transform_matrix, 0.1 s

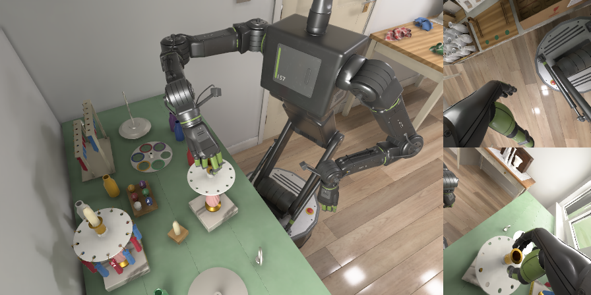R 505 10 1027, -1 -1 -100, 18 98 -1, 36, tips 15 21 124, 24 73 125, 7 72 125, -10 40 66, -21 39 60. L 85 268 698, -78 7 -62, -62 -20 76, 96, tips 15 12 123, 21 -106 124, 4 -106 125, -13 -107 122, -28 -104 102. Base. Camera 830 400 1630, -48 -49 -73, -71 70 -1
right matrix: -0.984 0.176 -0.009 0.505 0.176 0.984 -0.014 0.010 0.006 -0.015 -1.000 1.027; gripper: 0.036; thumb: 0.015 0.021 0.124; index: 0.024 0.073 0.125; middle: 0.007 0.072 0.125; ring: -0.010 0.040 0.066; little: -0.021 0.039 0.060
left matrix: 0.071 -0.623 -0.779 0.085 -0.978 -0.195 0.067 0.268 -0.194 0.758 -0.623 0.698; gripper: 0.096; thumb: 0.015 0.012 0.123; index: 0.021 -0.106 0.124; middle: 0.004 -0.106 0.125; ring: -0.013 -0.107 0.122; little: -0.028 -0.104 0.102
base: 0.000 0.000 0.000

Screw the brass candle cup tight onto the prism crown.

right matrix: -0.967 -0.253 -0.008 0.505 -0.253 0.967 -0.017 0.011 0.012 -0.015 -1.000 1.027; gripper: 0.037; thumb: 0.014 0.020 0.124; index: 0.024 0.072 0.125
left matrix: 0.071 -0.623 -0.779 0.085 -0.978 -0.195 0.067 0.268 -0.194 0.757 -0.624 0.698
